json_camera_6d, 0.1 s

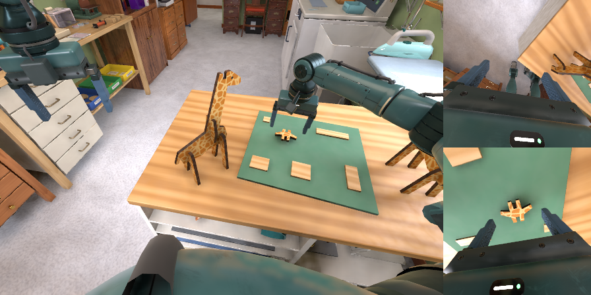R 228 -72 672, 0 65 76, -95 -24 21, 98. L -299 -78 407, 0 70 72, 97 -18 18, 110. Base. Camera 1332, 0 -70 -72
{"right": {"position": [0.228, -0.072, 0.672], "rotation": [-0.319, 0.722, -0.614, -0.948, -0.243, 0.207], "gripper": 0.098}, "left": {"position": [-0.299, -0.078, 0.407], "rotation": [-0.256, -0.692, 0.675, 0.967, -0.183, 0.179], "gripper": 0.110}, "base": [0.000, 0.000, 0.000]}

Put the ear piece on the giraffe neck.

{"right": {"position": [0.229, -0.068, 0.677], "rotation": [-0.314, 0.716, -0.624, -0.949, -0.227, 0.217], "gripper": 0.098}, "left": {"position": [-0.299, -0.078, 0.407], "rotation": [-0.256, -0.692, 0.675, 0.967, -0.184, 0.179], "gripper": 0.110}, "base": [0.000, 0.000, 0.000]}
